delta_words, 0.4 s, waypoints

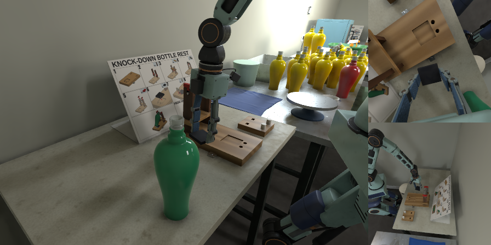R 63 325 593, -5 100 0, 58 3 -81, 59. Base. Camera 420, 1 45 89, 100 -2 0

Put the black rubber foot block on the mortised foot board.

R right 98 up 4 away 23 ccw 9 tipleft 2 close 10 B500500500
